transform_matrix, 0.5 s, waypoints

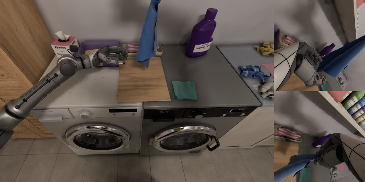R 654 -72 435, -8 -12 -99, 87 -49 -1, 0, tips 17 44 135, 26 55 136, 6 52 134, -11 51 131. L 635 61 201, -19 -97 -12, -98 20 0, 45, tips 14 -20 134, 25 -81 135, 7 -81 135, -11 -82 131. Base. Head 0 49. Camera 133 2 548, 66 0 -75, 0 -100 0
right matrix: 0.486 0.870 -0.085 0.654 0.861 -0.493 -0.122 -0.072 -0.148 -0.014 -0.989 0.435; gripper: 0.000; thumb: 0.017 0.044 0.135; index: 0.026 0.055 0.136; middle: 0.006 0.052 0.134; ring: -0.011 0.051 0.131
left matrix: -0.025 -0.981 -0.194 0.635 -0.117 0.195 -0.974 0.061 0.993 -0.001 -0.120 0.201; gripper: 0.045; thumb: 0.014 -0.020 0.134; index: 0.025 -0.081 0.135; middle: 0.007 -0.081 0.135; ring: -0.011 -0.082 0.131
base: 0.000 0.000 0.000
head: 0.000 0.851

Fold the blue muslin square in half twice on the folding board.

right matrix: 0.688 0.707 -0.163 0.660 0.692 -0.707 -0.146 -0.065 -0.219 -0.012 -0.976 0.436; thumb: 0.020 0.067 0.126; index: 0.022 0.040 0.130; middle: 0.006 0.048 0.132
left matrix: -0.024 -0.981 -0.194 0.635 -0.117 0.195 -0.974 0.061 0.993 -0.001 -0.120 0.201; index: 0.025 -0.080 0.135; middle: 0.007 -0.080 0.135; ring: -0.011 -0.081 0.131
